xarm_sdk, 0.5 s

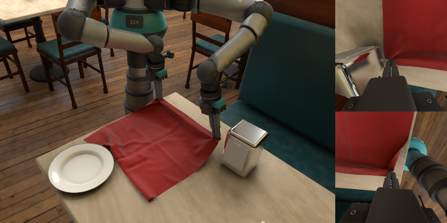R 180 107 825, -10 10 -99, -70 -71 0, 2. L 386 324 823, 16 26 -95, -66 -69 -30, 2. Camera 1052 160 1429, -79 -1 -62, -5 100 5
right.set_servo_cartesian([180.4, 107.4, 825.3, 180.0, 7.9, -44.4])
right.set_gripper_position(17)
left.set_servo_cartesian([386.3, 323.6, 823.0, -162.7, 3.3, -42.7])
left.set_gripper_position(20)

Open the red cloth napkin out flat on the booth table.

right.set_servo_cartesian([139.6, 147.4, 782.9, 180.0, 10.8, -44.3])
right.set_gripper_position(0)
left.set_servo_cartesian([344.0, 362.8, 781.8, -160.7, 4.0, -42.6])
left.set_gripper_position(43)
